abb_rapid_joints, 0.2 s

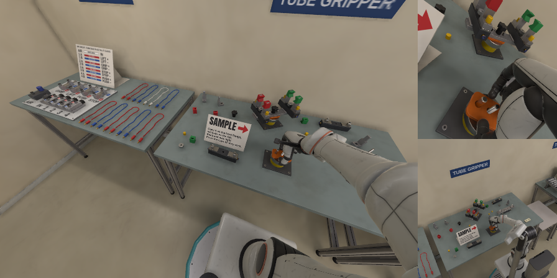R joints 6 -13 137 13 23 -28, 513 3 66, 1 4 -100, 100 2 1, 29, tips 23 32 157, 23 101 158, 10 64 90, -15 61 80, -31 59 73. Torso joints 400. Base. Camera 13 185 643, 61 25 -76, 38 -93 0
MoveAbsJ [5.8,-13.1,137.3,13.2,22.7,-27.9], vmax, fine, tool0;
g_MoveTo 29.0;
Set_thumb [23.0,32.0,157.1];
Set_index [23.0,100.7,158.2];
Set_middle [9.6,63.9,89.5];
Set_ring [-14.7,60.7,80.1];
Set_little [-31.2,59.3,72.7];
Set_torso [399.8];
Set_base [0.0,0.0,0.0];

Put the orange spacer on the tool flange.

MoveAbsJ [5.8,-13.1,137.2,13.1,22.8,-27.9], vmax, fine, tool0;
g_MoveTo 13.6;
Set_thumb [23.0,42.0,154.1];
Set_index [24.3,90.9,155.1];
Set_middle [9.5,64.0,90.3];
Set_ring [-14.1,61.2,80.4];
Set_little [-30.6,59.3,72.7];
